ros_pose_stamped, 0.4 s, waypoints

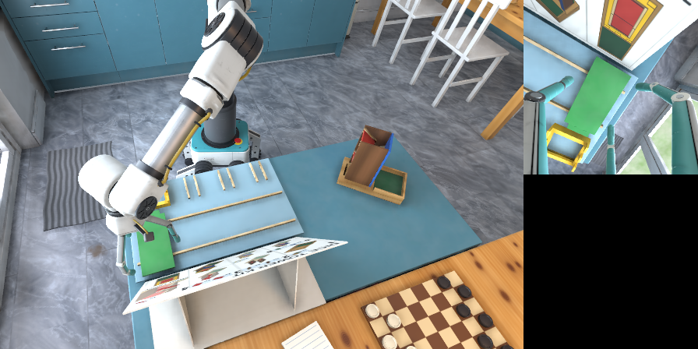R -178 -819 795, 0 0 -100, -96 -27 0, 126, tips 0 -87 200, 53 31 199, -52 31 199. Base. Camera 47 -1192 1572, 10 61 -78, 99 -7 7
pose: {position: {x: -0.1778, y: -0.8191, z: 0.7948}, orientation: {x: 0.795, y: -0.606, z: 0.000, w: 0.001}}
gripper: {position: 0.1262}
thumb: {thumb_x: 0.0000, thumb_y: -0.0870, thumb_z: 0.1999}
index: {index_x: 0.0526, index_y: 0.0307, index_z: 0.1993}
middle: {middle_x: -0.0523, middle_y: 0.0306, middle_z: 0.1995}
base: {forward: 0.0000, left: 0.0000, turn_left: 0.000}

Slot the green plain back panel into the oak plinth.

pose: {position: {x: -0.1771, y: -0.8199, z: 0.7726}, orientation: {x: 0.796, y: -0.606, z: 0.000, w: 0.001}}
gripper: {position: 0.1256}
index: {index_x: 0.0524, index_y: 0.0305, index_z: 0.1993}
middle: {middle_x: -0.0520, middle_y: 0.0304, middle_z: 0.1995}
base: {forward: 0.0001, left: 0.0001, turn_left: 0.000}
